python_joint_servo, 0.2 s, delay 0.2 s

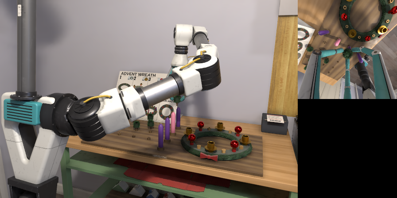R joints 128 52 -100 74 -73 109 15, 584 -319 1068, -4 5 -100, -99 -15 3, 33, tips 0 -21 198, 20 12 198, -21 13 199. Torso joints 233. Base. Camera -540 -656 1371, 89 38 -25, 39 -92 -1
arm.servo_j([2.239, 0.915, -1.747, 1.296, -1.275, 1.896, 0.263])
arm.gripper.move(0.033)
arm.move_thumb(0.000, -0.021, 0.198)
arm.move_index(0.020, 0.012, 0.198)
arm.move_middle(-0.021, 0.013, 0.199)
torso.move(0.233)
base.move(0.000, 0.000, 0.000)

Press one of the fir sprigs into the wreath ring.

arm.servo_j([2.251, 1.178, -1.780, 1.390, -1.377, 1.917, 0.001])
arm.gripper.move(0.018)
arm.move_thumb(0.000, -0.005, 0.193)
arm.move_index(-0.002, -0.001, 0.190)
arm.move_middle(0.002, -0.001, 0.190)
